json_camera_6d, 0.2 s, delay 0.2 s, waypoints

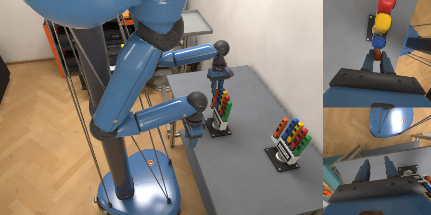R 120 136 956, -1 70 72, -21 -70 68, 43. L 280 -84 1171, 4 83 56, -98 15 -15, 22. Base. Camera 1770, 1 -70 -72
{"right": {"position": [0.120, 0.136, 0.956], "rotation": [-0.977, 0.146, -0.153, -0.211, -0.704, 0.678], "gripper": 0.043}, "left": {"position": [0.280, -0.084, 1.171], "rotation": [0.209, 0.540, -0.816, -0.977, 0.151, -0.151], "gripper": 0.022}, "base": [0.000, 0.000, 0.000]}

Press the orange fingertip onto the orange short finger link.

{"right": {"position": [0.120, 0.137, 0.957], "rotation": [-0.979, 0.137, -0.148, -0.201, -0.708, 0.677], "gripper": 0.043}, "left": {"position": [0.280, -0.078, 1.177], "rotation": [0.211, 0.542, -0.813, -0.977, 0.146, -0.156], "gripper": 0.000}, "base": [0.000, 0.000, 0.000]}
